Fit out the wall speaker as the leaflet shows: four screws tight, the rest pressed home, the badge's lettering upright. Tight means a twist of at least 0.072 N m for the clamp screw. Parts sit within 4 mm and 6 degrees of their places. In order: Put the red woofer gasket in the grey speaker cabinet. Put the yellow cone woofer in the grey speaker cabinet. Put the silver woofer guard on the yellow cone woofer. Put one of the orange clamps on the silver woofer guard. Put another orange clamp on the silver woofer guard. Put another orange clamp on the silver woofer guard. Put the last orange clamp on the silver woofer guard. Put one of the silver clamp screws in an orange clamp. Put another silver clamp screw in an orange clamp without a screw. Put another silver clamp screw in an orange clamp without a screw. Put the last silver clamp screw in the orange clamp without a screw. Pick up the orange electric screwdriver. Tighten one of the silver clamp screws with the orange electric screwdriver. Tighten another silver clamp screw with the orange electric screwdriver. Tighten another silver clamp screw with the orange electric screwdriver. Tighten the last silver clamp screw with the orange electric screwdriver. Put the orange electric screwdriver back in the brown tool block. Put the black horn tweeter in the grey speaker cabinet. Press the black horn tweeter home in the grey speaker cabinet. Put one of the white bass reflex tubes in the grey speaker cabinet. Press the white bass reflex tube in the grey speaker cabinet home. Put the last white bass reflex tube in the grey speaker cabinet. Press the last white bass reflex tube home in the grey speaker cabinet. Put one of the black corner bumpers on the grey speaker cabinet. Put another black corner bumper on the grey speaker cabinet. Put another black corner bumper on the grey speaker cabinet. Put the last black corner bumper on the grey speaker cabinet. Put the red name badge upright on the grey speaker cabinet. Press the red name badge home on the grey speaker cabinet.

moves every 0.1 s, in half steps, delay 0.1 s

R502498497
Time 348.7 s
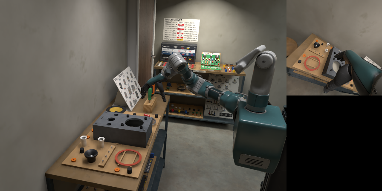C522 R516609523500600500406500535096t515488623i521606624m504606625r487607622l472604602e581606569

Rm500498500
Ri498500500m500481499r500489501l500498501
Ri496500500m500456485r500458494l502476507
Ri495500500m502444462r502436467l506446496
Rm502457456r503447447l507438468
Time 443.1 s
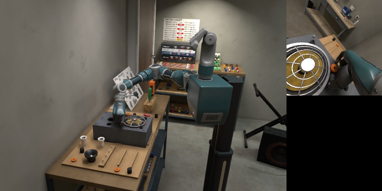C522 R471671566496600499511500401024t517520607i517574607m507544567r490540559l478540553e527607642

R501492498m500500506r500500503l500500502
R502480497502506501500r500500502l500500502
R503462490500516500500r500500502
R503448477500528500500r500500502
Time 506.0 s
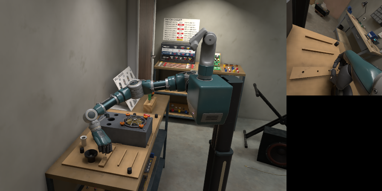C522 R453690518500600500573500431000t518534607i519553609m506543570r490541563l479539557e492618581

R506466499500510500500
R511434506502520501500e498456547
R521412512503530500500e502440568
R536404528503538500500
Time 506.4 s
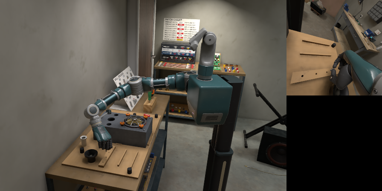C522 R454682519500600501566501425000t518534607i519553609m506543570r490541563l479539557e492614586

R555416543503542500500
R569436557501540498500
R580454566502538497500
R587470571502536497500e563462611
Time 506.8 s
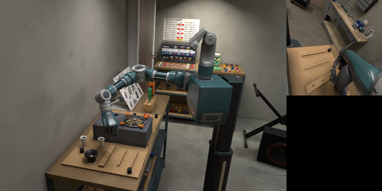C522 R465666528501600502543502410000t518534607i519553609m506543570r490541563l479539557e498602608

R591476572502534497500
R594482572502532497500
R593484573502532497500
R591484572502534497500e601490592
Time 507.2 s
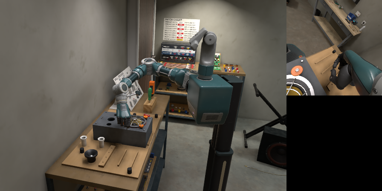C522 R485661545503600504517503402000t518534607i519553609m506543570r490541563l479539557e517595635

R588484572502534497500e608494583
R585482573502532497500e619506579
R580480579502532497500e634522572
R562480590502532497500e646528564
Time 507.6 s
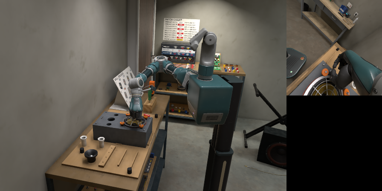C522 R501658558505600503497503400000t518534607i519553609m506543570r490541563l479539557e534595647

R542484599502530497500
R518488603502528497500
R503496599502526497500
R497516582502526497500
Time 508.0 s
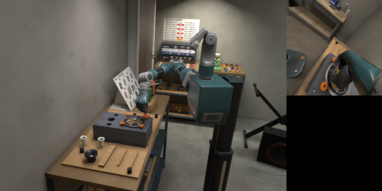C522 R508655578507600503476504403000t518534607i519553609m506543570r490541563l479539557e563602657

R497534556501524498500
R498538529501518498500
R500530510501510498500
R500516500
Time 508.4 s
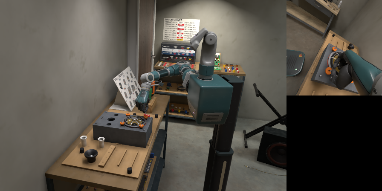C522 R508661588509600502462505408000t518534607i519553609m506543570r490541563l479539557e575605658

hold
hold
hold
R501498498497502500500
R501498498496502499500
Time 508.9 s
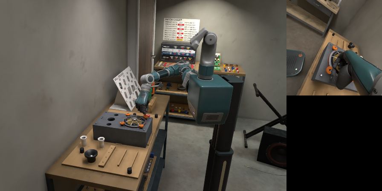C522 R507663588509600502461505408000t518534607i519553609m506543570r490541563l479539557e575605658

R502500497493502499500
R502500497493500499500
R502500497491500498500
R502500497491500498500
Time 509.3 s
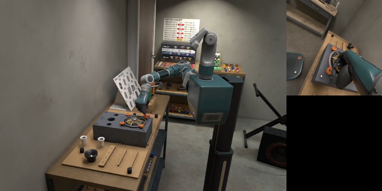C522 R507663588510599497460501408000t518534607i519553609m506543570r490541563l479539557e577606658

R502502497493500499500
R502504497493500499500
hold
hold
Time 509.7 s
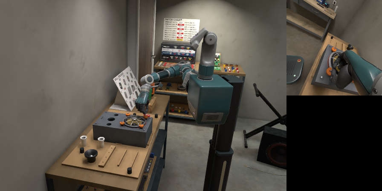C522 R508663588511599491460496408000t518534607i519553609m506543570r490541563l479539557e577606658

hold
R502502497
R502506497
hold
hold
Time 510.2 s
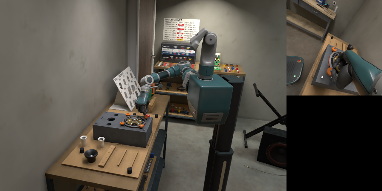C522 R508664588511599491460496408000t518534607i519553609m506543570r490541563l479539557e577606658

hold
R501506498
R501514498
R502518497
R502516497
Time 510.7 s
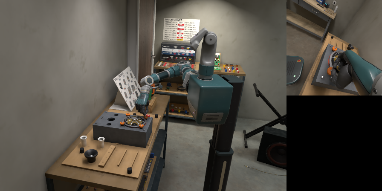C522 R508666588511599491460496408000t518534607i519553609m506543570r490541563l479539557e577606658

R502510497
hold
hold
Rt500501500i500499499
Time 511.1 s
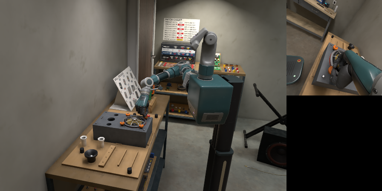C522 R508668588511599491460496408000t518534607i519553609m506543570r490541563l479539557e577605658

Rt501500500i500499500
Rt500499500i500501500
Rt500498500i500502500
Rt500497501i500503500
Rt500496500i500504500
Rt500495500i499509500m500500502r500500501l500500501
Rt500497499m500500503r500500502l500500502
Rt500501500
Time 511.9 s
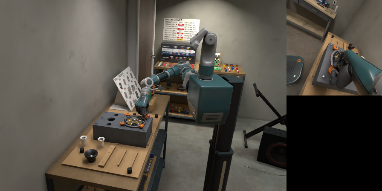C522 R508668588511599491460496408006t518530607i519558608m506543571r490541563l479539557e577605658

Rr500500502l500500502
R501492498i499501499m500500501
R501482498i499500499r500499501
R501468498
